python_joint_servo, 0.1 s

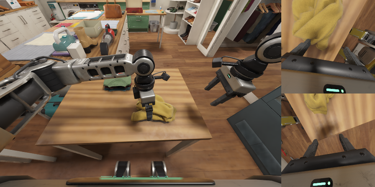R joints 80 79 -76 122 94 -85 -41, 366 -299 965, 8 15 -98, 99 -11 6, 70. L joints 76 15 -83 105 84 -92 9, 341 -25 914, -10 -8 -99, -98 -16 11, 110. Torso joints 404. Base. Head 0 50. Camera 117 0 1273, 64 0 -77, 0 -100 0
right.servo_j([1.394, 1.381, -1.332, 2.129, 1.638, -1.481, -0.722])
right.gripper.move(0.070)
left.servo_j([1.331, 0.254, -1.445, 1.828, 1.465, -1.608, 0.154])
left.gripper.move(0.110)
torso.move(0.404)
base.move(0.000, 0.000, 0.000)
head.move(0.000, 0.873)

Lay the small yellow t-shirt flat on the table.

right.servo_j([1.395, 1.381, -1.331, 2.129, 1.640, -1.483, -0.721])
left.servo_j([1.393, 0.186, -1.514, 1.833, 1.445, -1.605, 0.147])
torso.move(0.403)
head.move(0.001, 0.872)
